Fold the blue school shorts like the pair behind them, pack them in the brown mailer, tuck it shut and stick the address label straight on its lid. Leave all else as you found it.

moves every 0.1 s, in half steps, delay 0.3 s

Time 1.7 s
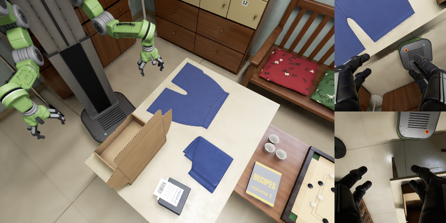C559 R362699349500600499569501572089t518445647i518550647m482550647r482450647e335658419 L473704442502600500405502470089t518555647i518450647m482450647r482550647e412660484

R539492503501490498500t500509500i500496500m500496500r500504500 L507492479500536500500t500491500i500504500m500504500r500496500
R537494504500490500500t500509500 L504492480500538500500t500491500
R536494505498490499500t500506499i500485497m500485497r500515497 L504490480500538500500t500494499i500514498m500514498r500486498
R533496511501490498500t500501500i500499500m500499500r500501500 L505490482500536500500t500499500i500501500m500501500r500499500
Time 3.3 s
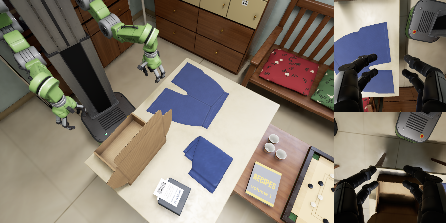C559 R390696358500600499547501588055t518464647i518535647m482535647r482465647e341655414 L477697425500600499428501570055t518536647i518465647m482465647r482535647e423657474

R524496524500494500500 L500492482500538500500
R525496525500492500500 L500492482499536502500
R526496523501492498500 L500492482499536502500
R525496525501492498500 L500492482498536499500
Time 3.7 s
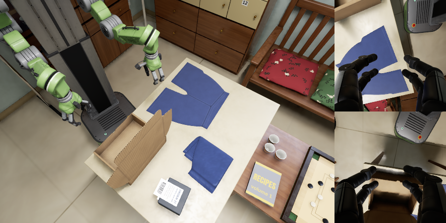C559 R395695362500600499543500590055t518464647i518535647m482535647r482465647e343655414 L478696421500600499450501586055t518536647i518465647m482465647r482535647e426656471

R525496525500492500500 L500494482498536499500
R525494525500492500500 L500496482500536500500
R527494526501492498500 L500494482500538500500
R527494526501492498500 L499494484500538500500
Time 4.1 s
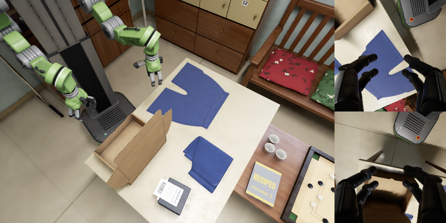C559 R401694367500600500537500593055t518464647i518535647m482535647r482465647e344655414 L479695417499600498474501597055t518536647i518465647m482465647r482535647e428656468

R525494525500492500500 L499494484500536500500
R524494527500492500500 L499494484500534500500
R523494526501492498500 L499494484498534499500
R518496521501494498500 L499494488498526499500
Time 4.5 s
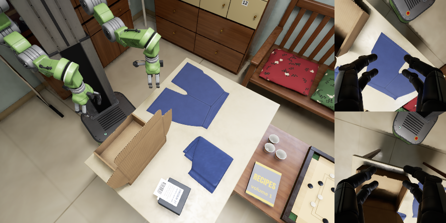C559 R407693372500600500532500595055t518464647i518535647m482535647r482465647e346654414 L480694413499600499501501600055t518536647i518465647m482465647r482535647e430656465

R513498514 L497496494500518500500
hold
hold
R497498501
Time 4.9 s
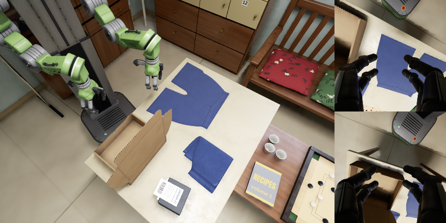C559 R412692377501600500527500596055t518464647i518535647m482535647r482465647e349654414 L480693410498600499524502597055t518536647i518465647m482465647r482535647e431656463

hold
hold
hold
hold
R496498503 L496496503
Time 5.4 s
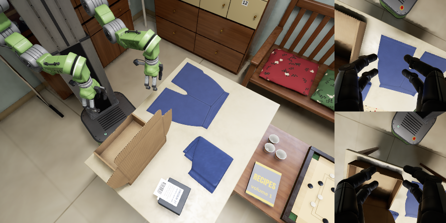C559 R413692378501600500527500596055t518464647i518535647m482535647r482465647e349654414 L480693410498600499528502596055t518536647i518465647m482465647r482535647e431656462

hold
hold
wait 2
B500502499
B502508498
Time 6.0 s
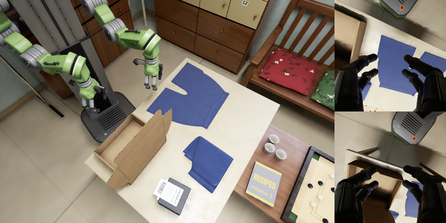C559 R412692378501600500527500596055t518464647i518535647m482535647r482465647e349654414 L480693410498600499528502596055t518536647i518465647m482465647r482535647e431655463

B503517495
B505527492
B507536489
B509544487
B510550485
